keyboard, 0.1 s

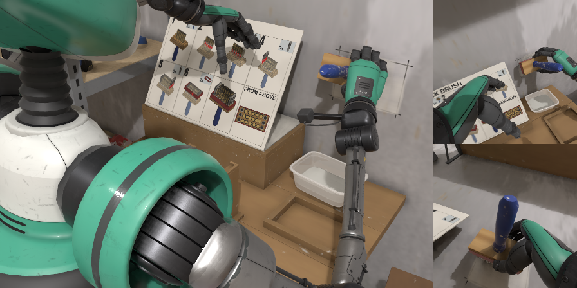R 297 376 901, 17 28 94, 20 -95 24, 54, tips 17 8 125, 21 78 125, 4 78 125, -12 78 121, -28 79 110. L 47 334 901, 39 92 -8, -63 20 -75, 96, tips 15 12 123, 21 -104 125, 4 -106 126, -12 -107 122, -28 -105 102. Base. Camera 692, -1 53 85, 100 1 0

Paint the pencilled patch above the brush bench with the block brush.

R> r6 x15
